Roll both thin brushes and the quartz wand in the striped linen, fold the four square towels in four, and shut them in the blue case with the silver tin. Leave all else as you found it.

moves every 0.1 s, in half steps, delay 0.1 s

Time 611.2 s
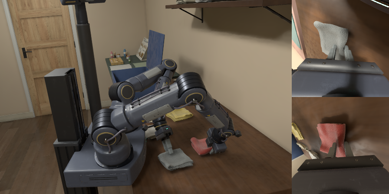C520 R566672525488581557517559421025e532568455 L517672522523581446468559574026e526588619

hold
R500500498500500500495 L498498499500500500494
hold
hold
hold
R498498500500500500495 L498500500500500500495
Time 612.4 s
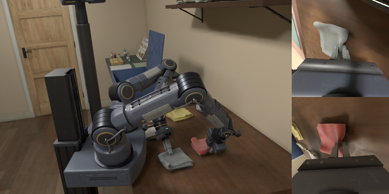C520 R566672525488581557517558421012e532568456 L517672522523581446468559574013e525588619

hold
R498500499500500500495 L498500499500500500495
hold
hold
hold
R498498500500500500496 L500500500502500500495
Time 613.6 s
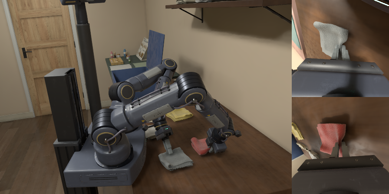C520 R566672525488581557517559421009e532568456 L517672522523581446468559575009e526588618

hold
hold
hold
R498496499 L498496500
R498492500498500499500 L500492500504500501500
R498488500495500497500 L500486498507500502500
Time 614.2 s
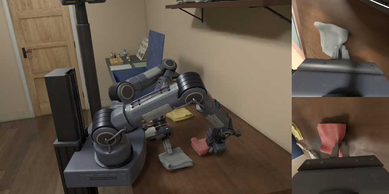C520 R566672525488581557517558421009e532568456 L517672522523581446468559575009e526588618

R498484500493500498500 L500484498507500504500
R498478500491500498500 L500480498509500504500
R499476502489500497500 L501476498511500503500
R499476502487500497500 L502474500512500505500
R499474502487500497500 L502474500512500507500
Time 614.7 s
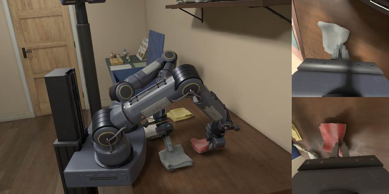C520 R566667526490586551518552416009e530562460 L517667521520586453466551579009e527575611

R497474503489498497500 L500474500514500505500
R498476500489500497500 L500474500514500505500
R498476499487500497500 L503476503512500505500
R497476497487500497500 L503476505512500505500
R499476496489500497500 L502476510512500505500
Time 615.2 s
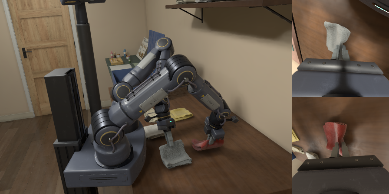C520 R566661526491591541520542411009e525555467 L518660522516591463464540584009e522555600

R499476494489500497500 L504474509512498505500
R498478492487500497500 L505476511512498505500
R498476490487500499500e482480525 L503476514512498505500e473468490
R498476490489500499500e483480523 L506476515512498505500e474474496
R498478490489500497500 L505476513512498505500
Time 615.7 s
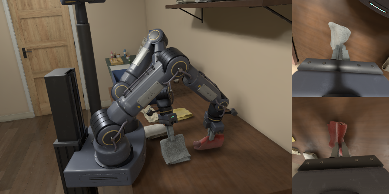C520 R566655524493595531520532407009e520549473 L520654525512595473461530587009e513543596

R498478490487500497500 L503476514514498505500
R499476490487500497500 L503476514514498507500
R498476490489500497500 L504474516512498507500
R497476488489500497500 L505474519512500505500
R496476484487500497500 L504474524512500505500
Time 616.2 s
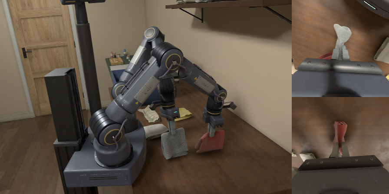C520 R566649522496598521521521405009e516544478 L522648529507598483458518589009e508539597

R499474482487500497500 L505476528510498506500
R498474476489500499500 L505478530507498504500
R497474474491500498500 L504480532507498502500
R495476470491500498500 L504480532507498502500
R495480470493500498500 L504482532507498502500
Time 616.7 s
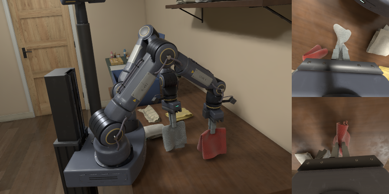C520 R566643516498599511521512403010e511540479 L524642537504599491457510590009e501537601

R496480470494500500500 L506484532
R496480468494500500500 L506482532505498503500
R496480468493500498500 L505482534507498502500
R496480470493500498500 L504482532507498502500
R496480470494500500500 L504482532507500502500
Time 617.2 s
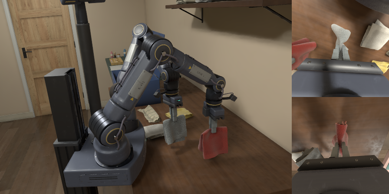C520 R565638508499600506521506402010e507536477 L525637546502600495456505589009e494534604

R496478470494500500500 L506482532505500503500
R497482472494500500500 L505484528505498503500
R496486476 L502486522
R496490483498500499500 L500488516504500501500
R497492488498500499500 L501492512
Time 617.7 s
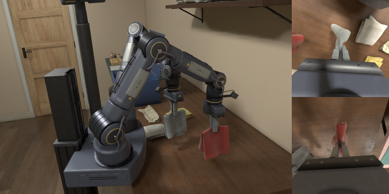C520 R565634502499600501521501402010e504534474 L527633553500600499454501589009e487532605

R499494494 L500496506
L499498502
hold
hold
hold
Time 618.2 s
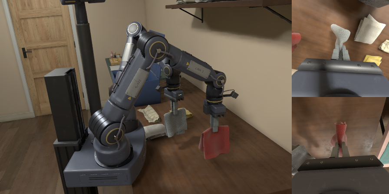C520 R564633501500600500521500402010e503533474 L527633554500600500455500589009e486532605

hold
hold
hold
hold
hold
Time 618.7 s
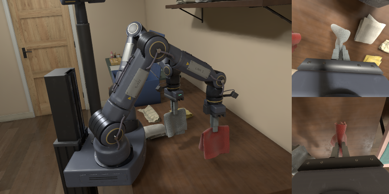C520 R564633501500600500521500402010e503533474 L527633554500600500455500589009e486532605

hold
hold
hold
hold
hold
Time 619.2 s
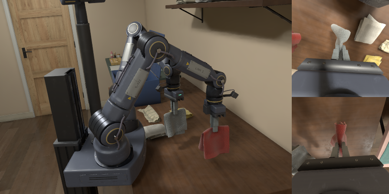C520 R564633501500600500521500402010e503533474 L527633554500600500455500589009e486532605

hold
R495496497500494498500 L499496502500494500500
R493494496500490498500 L499494504500490500500
R490490494500484500500 L498490509500486500500
R490488492500478500500 L499488513502480500500
R487486491500474500500 L500486516502474500500
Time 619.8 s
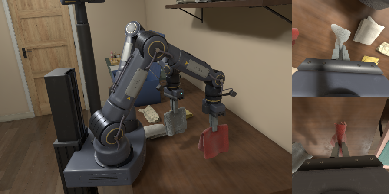C520 R563632500500600500530500405010e502532473 L528632556500600500448500585009e484531605

R485484489500468500500 L501484518500470500500
R485482489500466500500 L501482520500470500500
R483482490500466500500 L503482520500470500500
R483482490500466500500 L503482520500468500500
R484484487500466500500 L501482520500468500497
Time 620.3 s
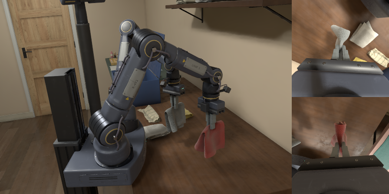C520 R560628498500600501556500417009e499530467 L529628561500600500427500568009e477528603

R485484489500466500500 L501482520502470500497
R483482490500466500500 L501482520502468500497
R483480490500466500500 L501482520500468500497
R483482490500466500500 L501482520500470500497
R484484487500466500500 L501482520500470500497
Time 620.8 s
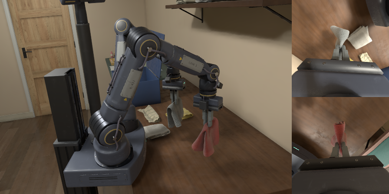C520 R556623495500600501579500438009e496528462 L529623566500600500411500545008e471526600

R485484489500466500500 L501482518500468500500
R485482489500466500500 L501482520500468500500
R483482490500466500500 L501482520500468500497
R483482490500466498496 L501482520502468500500
R483482490500466500500 L501482520502468500500
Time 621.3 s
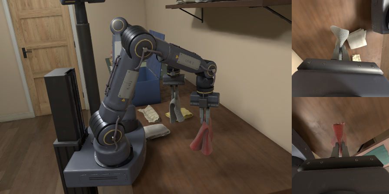C520 R552619493500600501594500466008e492527457 L530619572500600500402500518008e466524597

R485482489500466500500 L501482520500470500500
R483484490500466500497 L501482520500468500500
R483484490500466500500 L501482518500468500500
R483482490500464500497 L502480518500468500500
R483482492500464500500 L504482516500468500500
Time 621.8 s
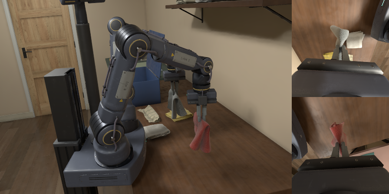C520 R549615490500600501600500496007e488525453 L531614577500600500401500490008e462523595

R484482494500466500500 L504482516500468500500
R483482496500466500500 L504482516500468500500
R483480496500466500500 L505482513500468500500
R483480496500466500500 L505482511500468500500
R483482496500466500500 L505482513500470500500
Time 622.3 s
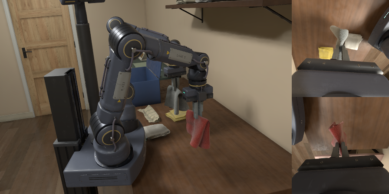C520 R545610489500600500596500527007e483524449 L533610581500600500408500462008e461523594

R483482496500466500500 L505482513500470500500
R483482496500464500500 L505482513500468500500
R483480496500464500500 L505482513500468500500
R481482497500466500500 L505482513500468500500
R483482496500466500500 L505482513500468500500
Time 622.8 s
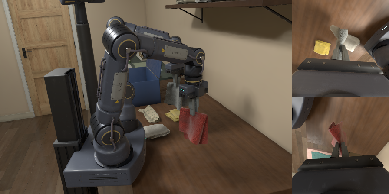C520 R540606488500600500583500556007e479524446 L535605585500600500422500438008e461523594

R483482496500466500500 L505482513500468500500
R483480496500466500500 L505480513500468500500
R481480497500466500500 L503480514500468500500
R481480497500464500500 L505482513502468500500
R483482496500464500500 L505482513500470500500
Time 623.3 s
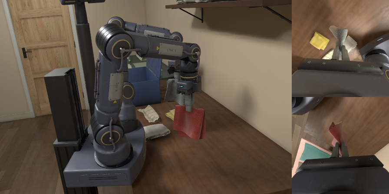C520 R536601488500600500562500578007e475523444 L537601588500600500443500418008e461523594

R484482496500466500500 L505482513500468500500
R483482498500466500500 L505482513500468500500
R481482497500466500500 L505482513500468500500
R483480496500466500500 L505482513500468500500
R483480496500464500500 L503482514500468500500
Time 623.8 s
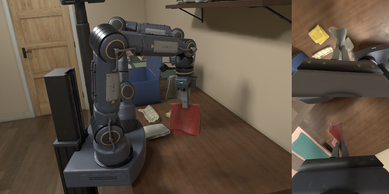C520 R532597487500600500535500594007e470523442 L539596592500600500468500405008e462523595

R483482496500466500500 L505482511500470500500
R485484498500470500500 L505482511500474500500
R485486498500474500500 L502486510500478500500
R489490497500482500500 L502490508500482500500
R491492498500488500500 L499492504500486500500
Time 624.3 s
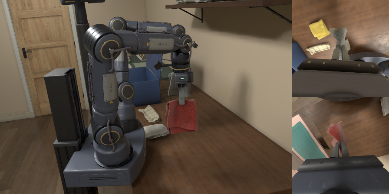C520 R529593486500600500509500600007e467522440 L541593595500600500491500400008e463523596

R496496499500492500500
hold
hold
hold
B499505501
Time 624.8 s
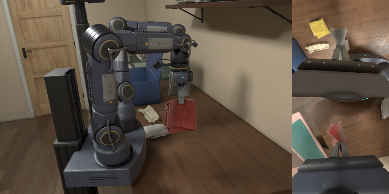C520 R528592486500600500504500600007e466522440 L541592595500600500495500400008e463523596

B496513503
B493524506
B491535508
B489545510
B486551512
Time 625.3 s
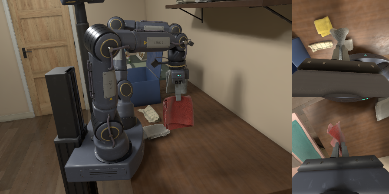C520 R526592499500600500503500600007e465522450 L537592608500600500497500400008e460523605

B484557514
B483562515
B482567516
B481568516
B481568516
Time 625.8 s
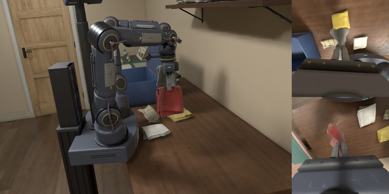C520 R520592536500600500497500600007e461522482 L525592646500600500502500400008e448523637

B482564515
B484559514
B486555513
B487548512
R498498499 B490538509
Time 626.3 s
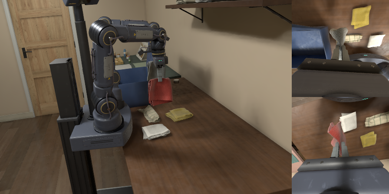C520 R511592572500600500492500600007e455522516 L510592682500600499508499400008e434523670

B492529507
B495518504
hold
B500502501
B500501501
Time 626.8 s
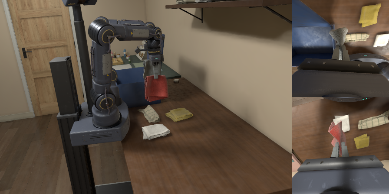C520 R508592584500600500490500600007e452522529 L505592694500600499509499400008e428523683

B499502500
B499503500
B499505501
B499506502
B498506502
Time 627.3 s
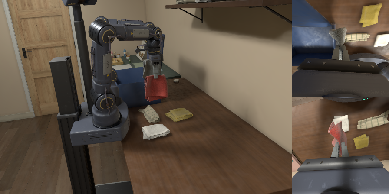C520 R507592586500600500490500599007e452522531 L504592696500600500510500400008e427523685

B498507501
B498508501
B498509502
B498509503
B498510503
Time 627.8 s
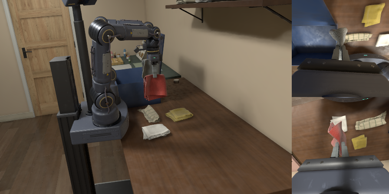C520 R506592590500600500489500599007e451522535 L502592700500600500510500401008e426523689

B497510502
B497510502
B497510502
B497511503
B497511503
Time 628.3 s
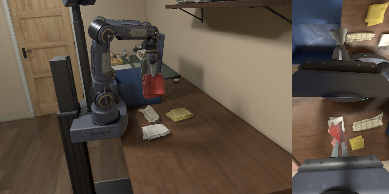C520 R504592596500600500489500599007e450522540 L499592706500600500511500401008e423523694

B497511503
B498510502
B498510502
B498510502
B497510502
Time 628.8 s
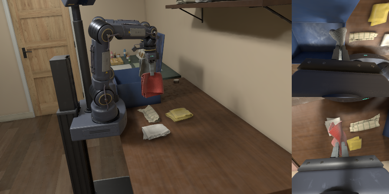C520 R503592602500600500488500599007e449522546 L497592712500600500512500401008e420523699

B497508502
L498498499 B498508502
B498507502
B498507502
B499505501
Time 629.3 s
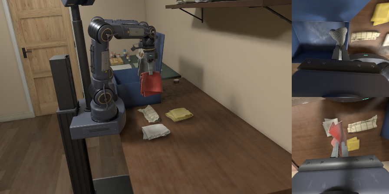C520 R501592607500600500487500599007e447522551 L494592717500600500513500401008e418523704

B499504501
B499503501
B499503501
hold
hold
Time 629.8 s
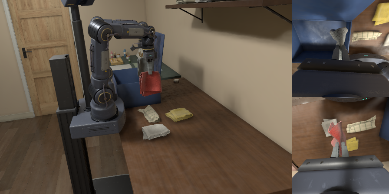C520 R500592609500600500487500599007e447522553 L493592719500600500513500401008e417523706

hold
B500501500
hold
B500501500
B500502500
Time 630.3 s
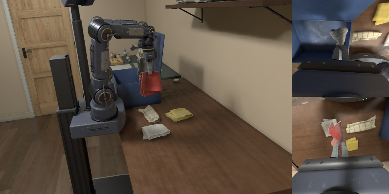C520 R500592610500600500487500599007e447522553 L493592720500600500513500401008e417523706

hold
B499503501
B499503501
B499503501
B499503501
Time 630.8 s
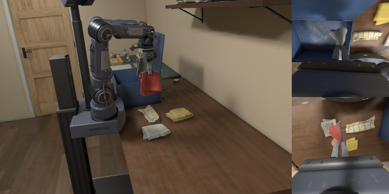C520 R499592611500600500486500599007e446522554 L492592721500600500513500401008e416523707

B499504501
B499504501
B499504501
B499504501
B499505501
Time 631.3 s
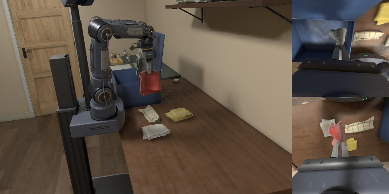C520 R499592613500600500486500599007e446522556 L491592723500600500514500401008e415523709

B498505501
B498505501
B499505501
B499505501
B500499500
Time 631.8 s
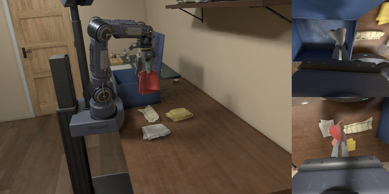C520 R498592616500600500486500599007e445522559 L490592726500600500514500401008e414523711

hold
hold
hold
hold
hold
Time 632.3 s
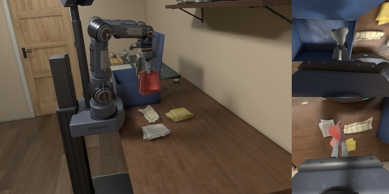C520 R498592616500600500486500599007e445522559 L490592725500600500514500401008e414523711

hold
hold
hold
hold
hold
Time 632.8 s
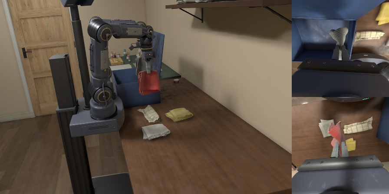C520 R498592616500600500486500599007e445522559 L490592725500600500514500401008e414523711

hold
hold
hold
hold
hold
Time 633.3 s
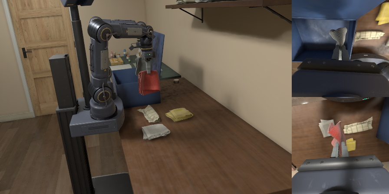C520 R498592616500600500486500599007e445522559 L490592725500600500514500401008e414523711

B501498500
B501496499
B501495498
B501495499
B500501501
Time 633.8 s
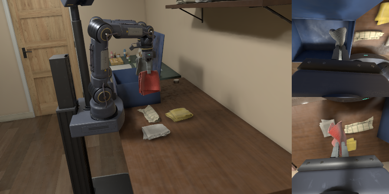C520 R499592614500600500486500599007e446522557 L491592723500600500514500401008e414523710

hold
hold
hold
hold
hold
